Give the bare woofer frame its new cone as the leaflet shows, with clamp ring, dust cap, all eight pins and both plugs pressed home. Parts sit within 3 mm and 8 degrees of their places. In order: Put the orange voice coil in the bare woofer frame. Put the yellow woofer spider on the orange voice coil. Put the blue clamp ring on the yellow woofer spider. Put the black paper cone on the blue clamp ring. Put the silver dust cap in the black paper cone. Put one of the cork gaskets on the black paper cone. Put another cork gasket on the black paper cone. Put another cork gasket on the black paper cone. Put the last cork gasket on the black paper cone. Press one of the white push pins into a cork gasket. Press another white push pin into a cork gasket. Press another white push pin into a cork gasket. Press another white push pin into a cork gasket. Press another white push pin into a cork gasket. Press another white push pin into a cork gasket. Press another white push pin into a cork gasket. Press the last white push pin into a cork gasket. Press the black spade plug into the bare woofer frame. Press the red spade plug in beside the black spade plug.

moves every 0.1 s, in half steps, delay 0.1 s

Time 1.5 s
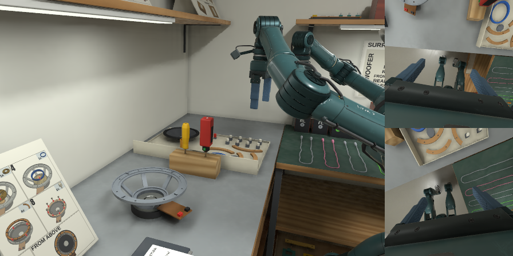C518 R604558533500600500548500588110e663537566 L555550468500600500548500588110e560529401

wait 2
R500502500
Re502494504 L500502500e496494496
Re504490504 Le494490494
Re504486506 Le494488492
Re504486506 Le494488492
Re506484506 Le494486492
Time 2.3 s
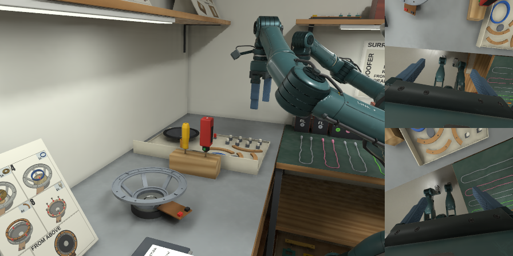C518 R604559533500600500548500588110e664535567 L555550468500600500548500588110e559527400

Re506482506 Le494484492
Re506480506 Le494480492
R500502500e506478506 Le493480490
Re506478506 Le494482492
Re506480506 Le494482492
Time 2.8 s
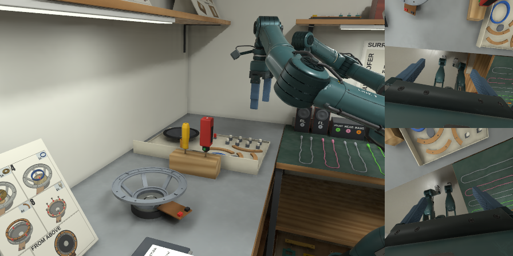C518 R604559533500600500548500588110e665530569 L555550468500600500548500588110e557522398

Re506480506 Le494480492
Re506478506 Le494478492
Re506474504 Le494478492
R500500500e506474504 Le496478494
Re504478504 Le496480494
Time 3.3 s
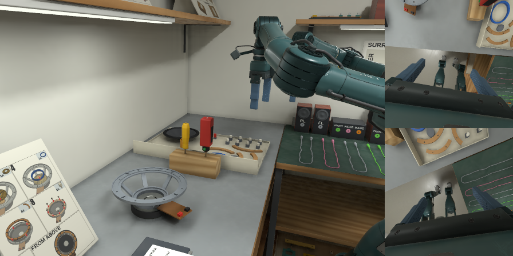C518 R604559533500600500548500588110e667523570 L555550468500600500548500588110e556516396

Re504480504 Le496482494
R500498500e504482502 L500498500e498484496
Re502488502 Le498488498
hold
Re502492500 Le500492498
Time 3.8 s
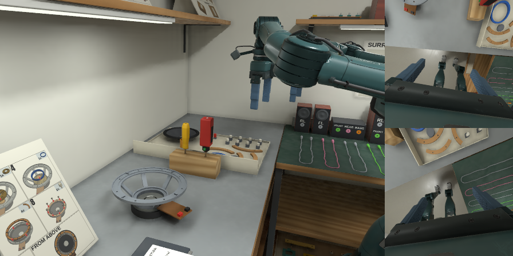C518 R604559533500600500548500588110e668518571 L555550468500600500548500588110e555512395

hold
hold
hold
B501500501
B504500509
B511501523
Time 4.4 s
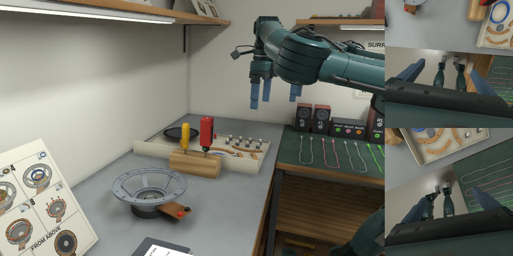C518 R604559533500600500548500588110e668518571 L555550468500600500548500588110e555511394

B518501538
B525502551
B529502560
B532503566
B533503570
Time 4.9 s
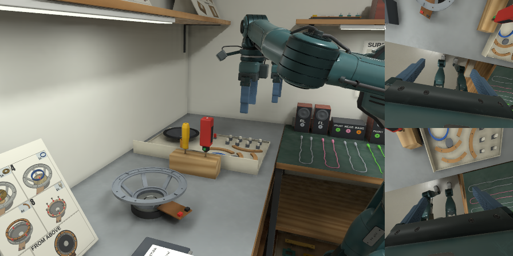C518 R580559526500600500534500594110e637517573 L542550454500600500534500594110e553511381

B533503570
B531503565
B527503557
B522502547
B516501533
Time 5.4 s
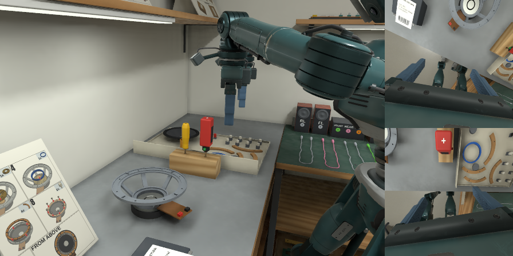C518 R545559507500600500509500600110e589517567 L526550427500600500509500600110e555511360

B509501518
hold
hold
hold
hold
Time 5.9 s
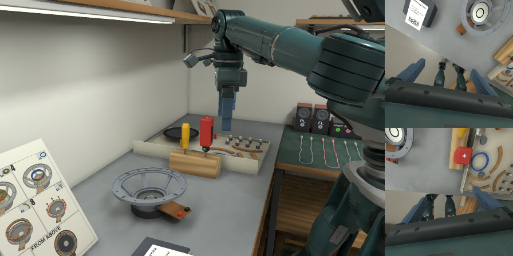C518 R537559500500600500503500600110e576517563 L523550420500600500503500600110e556511354

hold
hold
hold
hold
B501500502
B502500505
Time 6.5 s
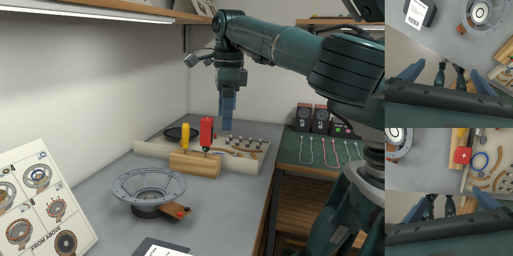C518 R537559500500600500503500600110e576517563 L523550420500600500503500600110e556511354

B504499509
B505499512
B506499514
B506499515
B506499515
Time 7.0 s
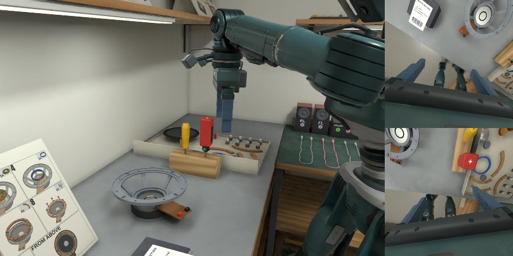C518 R532559497500600500498500600110e570517561 L522550415500600500498500600110e558511352

B505499513
B504499510
B502499506
hold
hold
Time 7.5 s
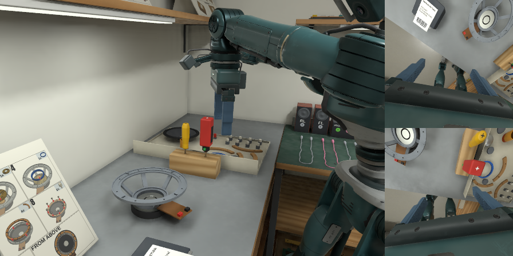C518 R528559493500600500495500600110e563517558 L521550411500600500495500600110e559511349

hold
hold
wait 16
R500500504 B500501500
R503500510 B501504500
R503500514 B502507500
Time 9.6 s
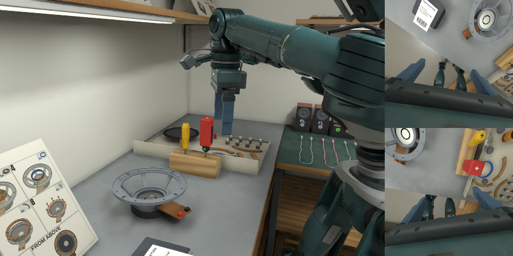C518 R528559494500600500495500600110e563518559 L521550411500600500495500600110e559511349

R503500518 B503510500
R503500520 B503512500
R505500522 B503512500
R505500520 B502510500
R503500514 B501507500
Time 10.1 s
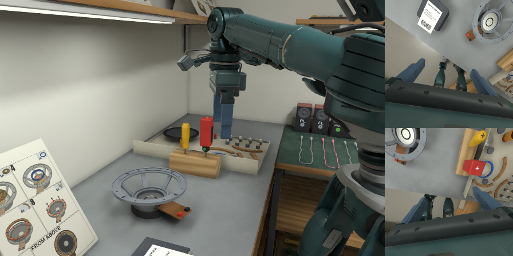C518 R528559493500600500495500600110e566518557 L520550405500600500495500600110e558511344

R500500508
R500500504
R502500506 B500500501
R502500506500502500500 B501500503
R504500506 B501500506
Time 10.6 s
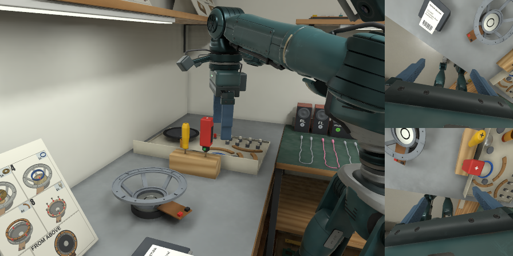C518 R529559494500600500495500600110e567519556 L520550404500600500494500600110e558511342

R505500510500502500500 B500500507
R507500512500504500500 B500500508
R509500514500504500500 B500500510
R509500518500504500500 B500500512
R509500520500506500500 B500500513
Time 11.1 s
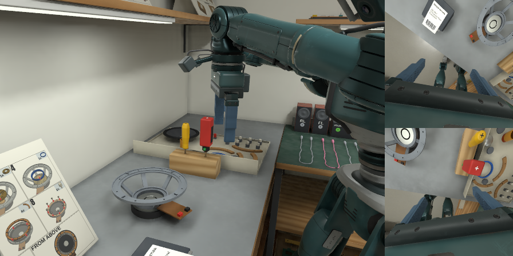C518 R528559493500600500495500600110e566519557 L521550400500600500491500600110e561511340

R511500519500506500500 B500500514
R513500521500506500500 B500500515
R513500525500508500500 B500500517
R514500527500508500500 B500500518
R516500527500508498500 B500500519
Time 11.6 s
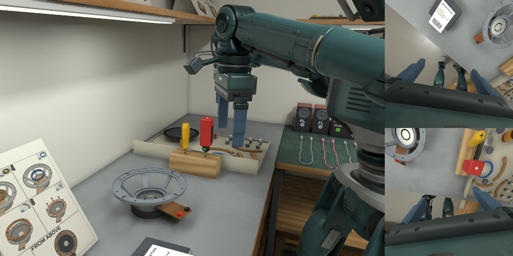C518 R528559494500600500495500600110e565520557 L523550394500600500485500599110e567511336

R516500529500508498500 B500500520
R516500529500508500500 B500500521
R518500531500508500500 B500500522
R518500533502508500500 B500500523
R518500533502510500500 B500500523
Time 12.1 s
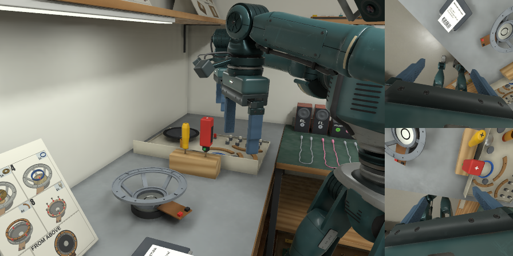C518 R528559494500600500495500600110e564521558 L527550385500600500477500597110e575511331

R518500533500510500500 B500500523
R518500533500510500500 B500500523
R518500535500510500500 B500500524
R520500535500510500500 B500500524
R520500535500510500500 B500500524
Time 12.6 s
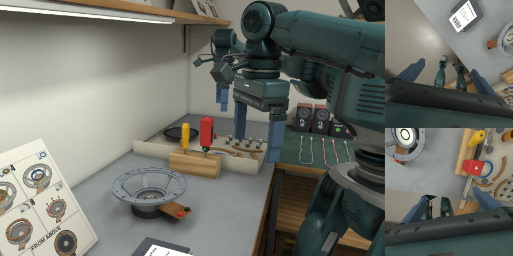C518 R528559494500600500495500600110e563522558 L533550376500600500469500595110e585511326

R518500533500508500500 B500500524
R518500533500508500500 B500500524
R518500533500510500500 B500500523
R518500533500510498500 B500500523
R518500531500510498500 B500500522
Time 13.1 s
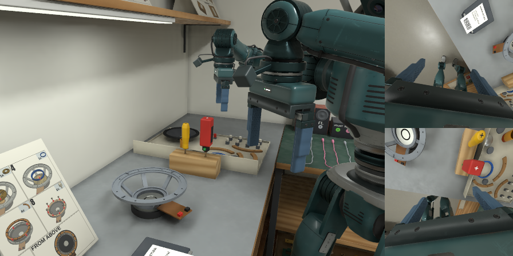C518 R529559494500600500495500600110e563524558 L539550367500600500460500592110e596511322

R516500531502508500500 B500500521
R516500529502508500500 B500500520
R516500527500508500500 B500500520
R514500527500508500500 B500500519
R513500525500506500500 B500500518
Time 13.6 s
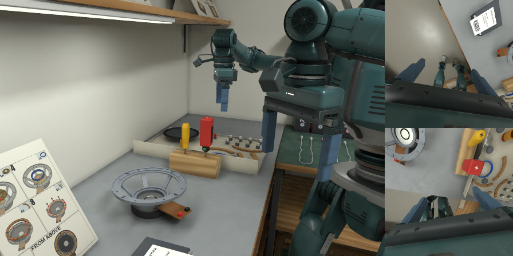C518 R528559494500600500495500600110e563525557 L545550360500600500453500588110e606511320

R513500523500506500500e529512510 B500500516
R511500521500506500500 B500500515
R509500520500506500500 B500500514
R509500518500504500500 B500500512
R509500516500504500500 B500500510
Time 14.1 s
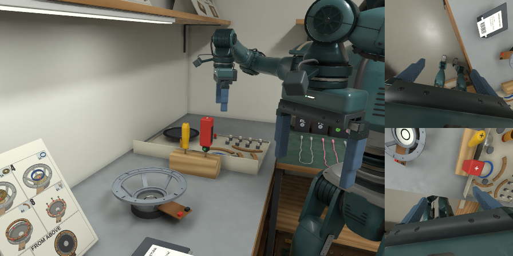C518 R528559494500600500495500600110e564527555 L550550355500600500448500585110e613511319

R507500514500504500500 B500500509
R507500510 B500500508
R504500508500502500500 B500500506
R502500506 B500500504
R502500504500502500500 B500500503
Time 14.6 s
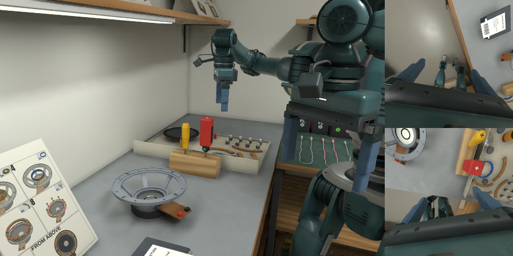C518 R528559494500600500495500600110e565528555 L553550353500600500445500584110e617511318

R500500502
hold
hold
hold
R501500512500502500460
R499502524500504500460e527496509
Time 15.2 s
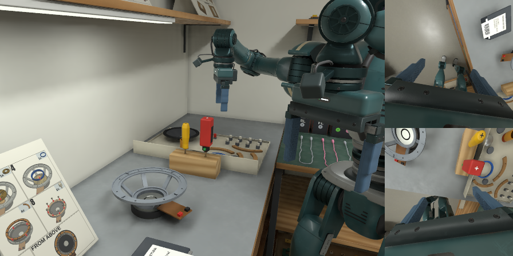C518 R528559494500600500495500600110e565528555 L553550352500600500445500583110e618511318

R498502542500506500460e547486513
R497500556500508500468e563478515 Le500500500
R496502572500510500500e577468514
R493504587500512500500e585458509
R489506593500514500500
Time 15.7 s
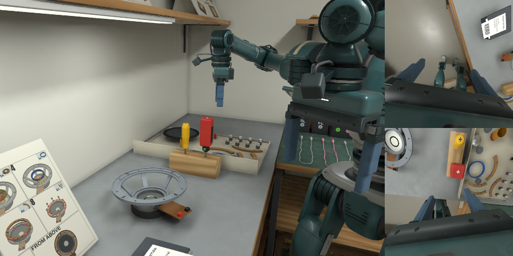C518 R527559509500600499503501600065e579524558 L553550352500600500445500583110e618511318

R487508593502516500500
R481512593502516500500
R477514595502516500500
R475518592500514500500
R475522588500514500500
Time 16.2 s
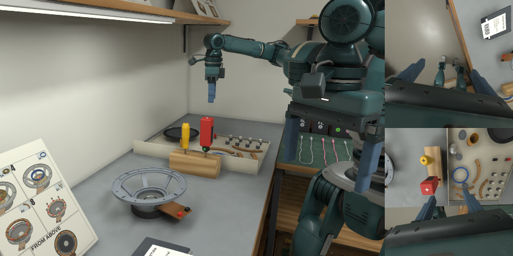C518 R522562535500600500517500598065e593519558 L553550352500600500445500583110e618511318

R473530584502514500500e492508500
R470538580502514500500
R466546574502514502500
R464552568500514502500
R457558560500514500500
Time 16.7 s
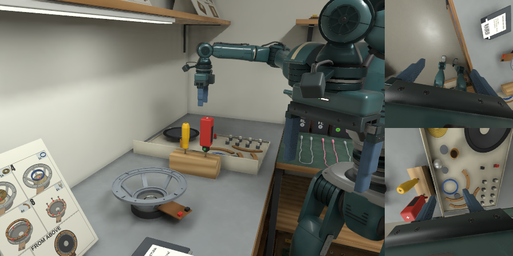C518 R515572557500600500530500595065e590520559 L553550352500600500445500583110e618511318

R451564553502512500500
R450570543
R454574537500502502500
R461572528
R467568520
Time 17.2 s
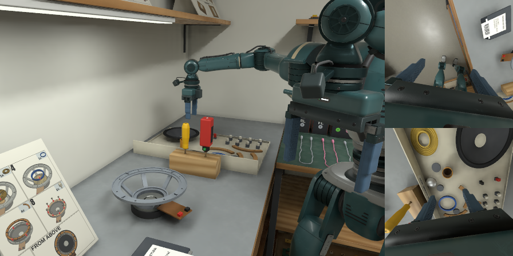C518 R503591571501600499537500593065e577523558 L553550352500600500445500583110e618511318

R473558514
R480544507
R488528503
R494514500
R498506502
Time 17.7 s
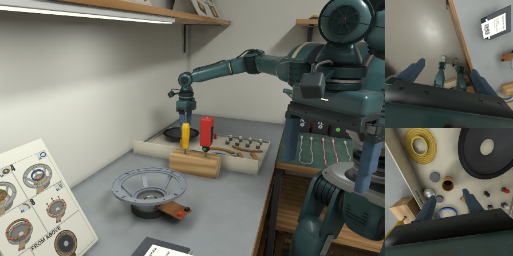C518 R497603574500600499537500593065e567526555 L553550352500600500445500583110e618511318

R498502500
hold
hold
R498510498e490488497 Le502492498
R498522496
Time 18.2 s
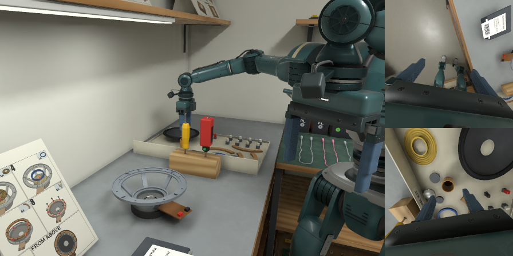C518 R497604574500600500537500593065e567526555 L553550352500600500445500583110e618511318

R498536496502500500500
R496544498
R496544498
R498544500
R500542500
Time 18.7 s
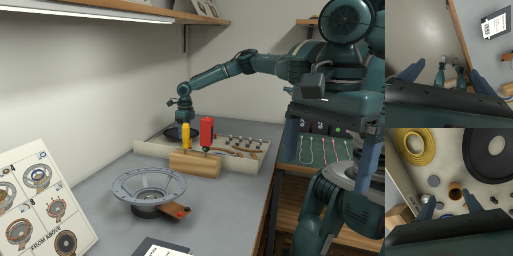C518 R496614573500600500537500593065e561526553 L553550352500600500445500583110e618510318

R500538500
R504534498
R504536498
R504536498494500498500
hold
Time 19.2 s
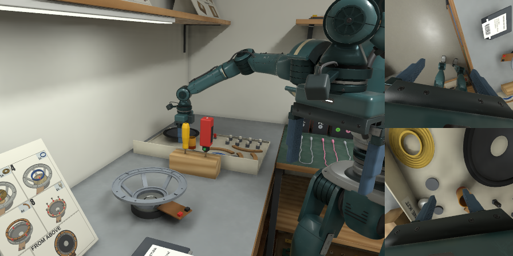C518 R495618573500600504537496593065e557526552 L554550351500600500445500583110e618510318

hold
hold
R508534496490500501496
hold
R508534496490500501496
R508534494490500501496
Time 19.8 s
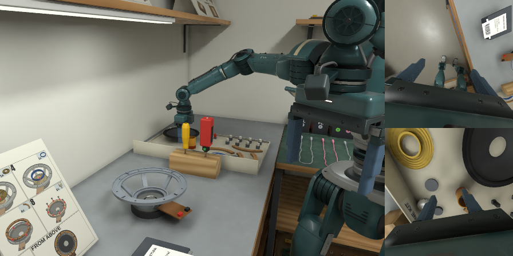C518 R495618574500600505538495592061e557527552 L554550352500600500445500583110e618510318

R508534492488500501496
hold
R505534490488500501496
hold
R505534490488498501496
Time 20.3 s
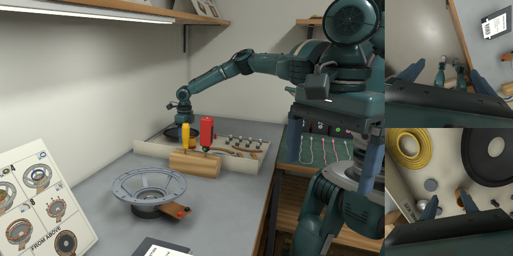C518 R496618575500600506538495592053e557527552 L554550352500600500445500583110e618510318

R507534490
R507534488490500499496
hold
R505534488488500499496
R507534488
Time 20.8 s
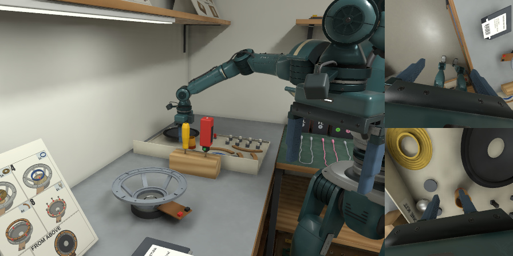C518 R495618575500600506537494593047e557527552 L554550352500600500445500583110e618510318

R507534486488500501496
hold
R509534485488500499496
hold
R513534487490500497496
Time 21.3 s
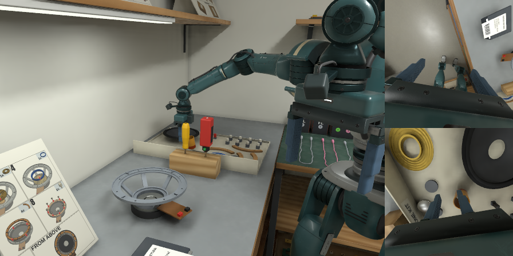C518 R495618575499600505537495593038e557527552 L554550352500600500445500583110e618510318

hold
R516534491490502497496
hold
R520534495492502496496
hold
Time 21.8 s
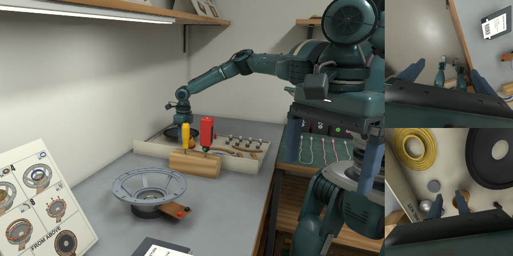C518 R494618573498600504537497593031e557527551 L553550352500600500445500583110e618510318

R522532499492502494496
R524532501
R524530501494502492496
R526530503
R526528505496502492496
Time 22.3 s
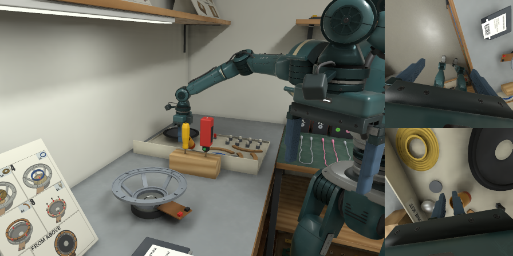C518 R493618572497600502536499593017e557527551 L553550352500600500445500583110e618510318

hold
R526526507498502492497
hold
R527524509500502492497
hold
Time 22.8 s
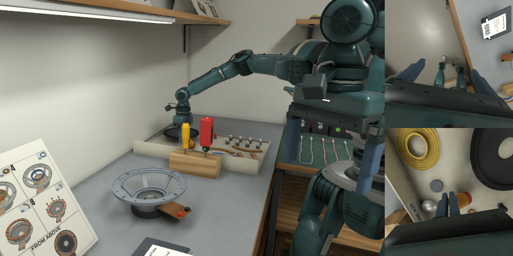C518 R493619572497600501537500593005e557527551 L553550352500600500445500583110e618510318

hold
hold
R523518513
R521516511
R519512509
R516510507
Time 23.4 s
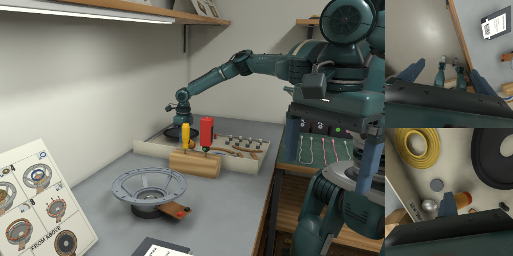C518 R494620571498600500537501593000e557527551 L553550352500600500445500583110e618510318

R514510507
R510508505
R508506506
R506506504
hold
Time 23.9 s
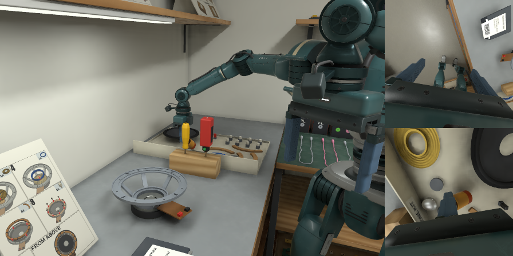C518 R494619571499600500537500593000e557527551 L553550352500600500445500583110e618510318

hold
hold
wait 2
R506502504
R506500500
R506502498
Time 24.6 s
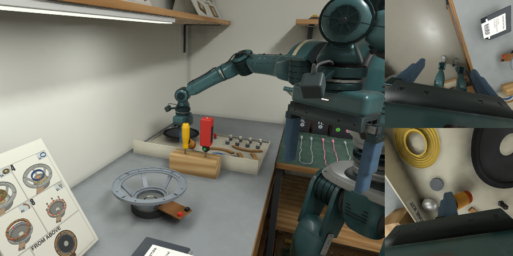C518 R494619571500600500537500593000e557527551 L553550352500600500445500583110e618510318

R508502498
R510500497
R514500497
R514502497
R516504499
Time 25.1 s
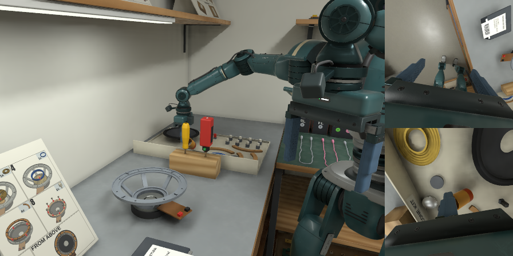C518 R495619570500600501537500593000e558526552 L553550352500600500445500583110e618510318

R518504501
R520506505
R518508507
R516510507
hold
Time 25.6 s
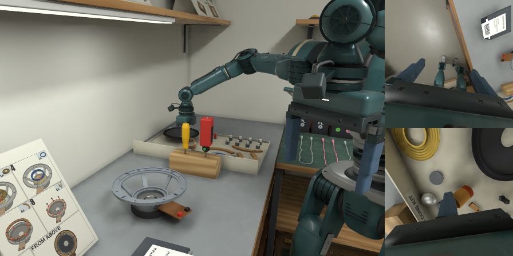C518 R498618568499600500537500593000e561526553 L553550352500600500445500583110e618510318

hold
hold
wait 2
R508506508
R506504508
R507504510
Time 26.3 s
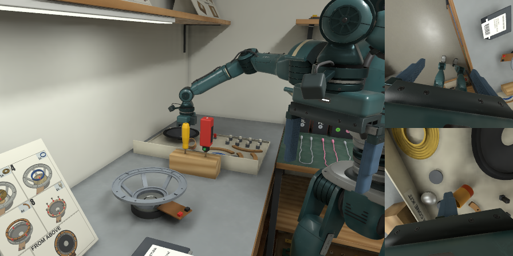C518 R498618568499600500537500593000e562526554 L553550352500600500445500583110e618510318

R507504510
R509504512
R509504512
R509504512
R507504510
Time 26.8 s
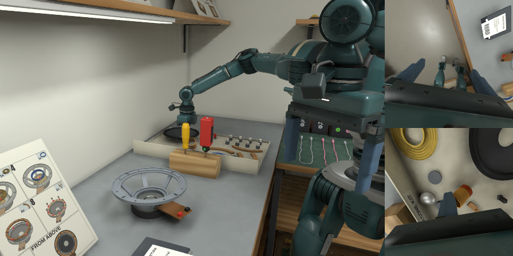C518 R498617569500600500537500593000e562525554 L553550352500600500445500583110e618510318

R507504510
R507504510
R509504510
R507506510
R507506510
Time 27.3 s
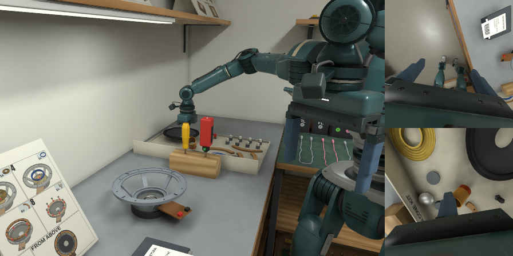C518 R499617571500600500537500593000e562525554 L553550352500600500445500583110e618510318

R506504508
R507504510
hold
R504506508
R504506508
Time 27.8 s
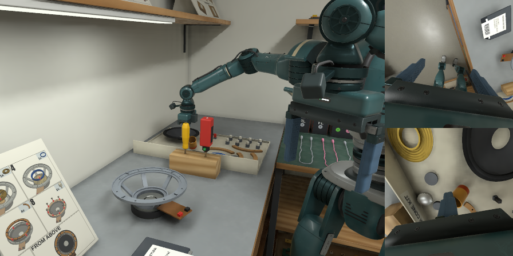C518 R499617572500600501537500593000e563525554 L553550352500600500445500583110e618510318

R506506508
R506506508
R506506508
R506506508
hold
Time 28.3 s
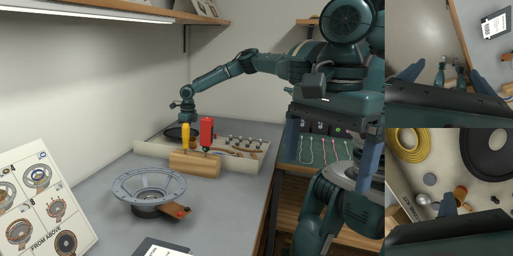C518 R499616574500600501537499593000e562525554 L553550352500600500445500583110e618510318

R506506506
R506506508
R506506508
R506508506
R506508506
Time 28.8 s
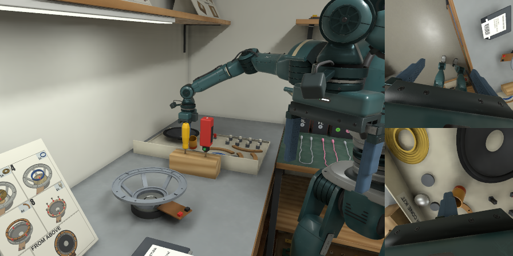C518 R500616575500600501537499593000e563525554 L553550352500600500445500583110e618510318

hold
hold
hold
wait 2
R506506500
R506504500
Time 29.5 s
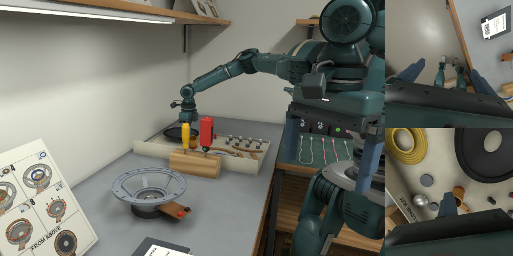C518 R500616576500600501537499593000e563526554 L553550352500600500445500583110e618510318

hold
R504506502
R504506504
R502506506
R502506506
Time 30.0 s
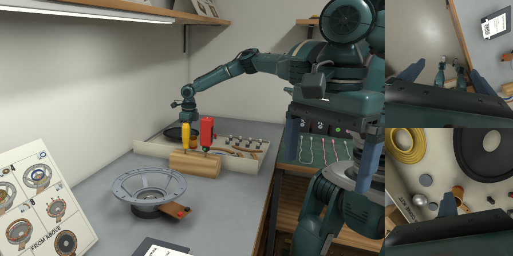C518 R501616577500600501537499593000e563525554 L553550352500600500445500583110e618510318

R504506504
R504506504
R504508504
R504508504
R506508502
